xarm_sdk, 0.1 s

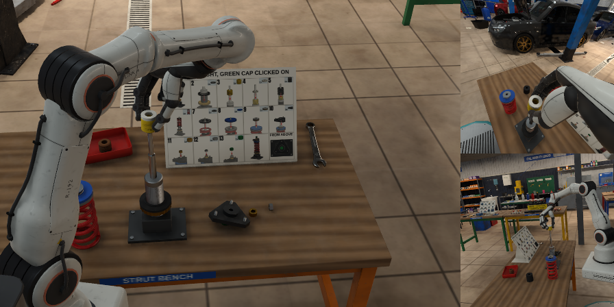R 527 -91 1070, -34 30 -89, 66 75 0, 31, tips 21 38 176, 33 90 177, 9 91 178, -14 61 80, -31 59 72. Base. Camera -550 -407 1861, 77 9 -63, 13 -99 2
arm.set_servo_cartesian([526.7, -90.7, 1070.4, 179.9, -26.8, 138.6])
arm.set_gripper_position(192)
arm.move_thumb(21.1, 38.3, 176.4)
arm.move_index(33.5, 90.4, 177.5)
arm.move_middle(9.1, 90.5, 178.5)
arm.move_ring(-14.2, 61.4, 79.6)
arm.move_little(-31.2, 59.3, 72.3)
base.move(0.0, 0.0, 0.0)

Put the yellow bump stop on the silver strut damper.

arm.set_servo_cartesian([526.4, -89.6, 1036.0, 179.9, -26.8, 138.6])
arm.set_gripper_position(100)
arm.move_thumb(22.2, 51.0, 173.7)
arm.move_index(33.0, 85.7, 177.0)
arm.move_middle(8.8, 83.5, 176.1)
arm.move_ring(-14.3, 61.7, 79.3)
arm.move_little(-30.4, 58.9, 72.1)
